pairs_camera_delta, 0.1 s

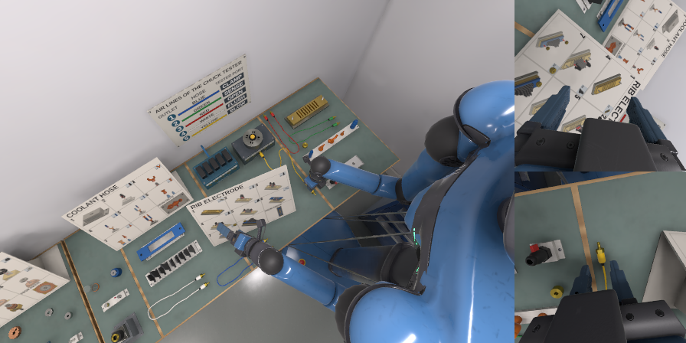R 262 68 1116, 10 39 91, -80 58 -17, 32. L -101 223 900, -65 -24 72, -61 -40 -68, 94. Base. Camera 1157, -5 -33 -94

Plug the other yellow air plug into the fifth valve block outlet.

R: position x=-1 y=+2 z=+2 | L: position x=+0 y=+0 z=+0 | base forward=+0 left=+0 turn_left=+0.0
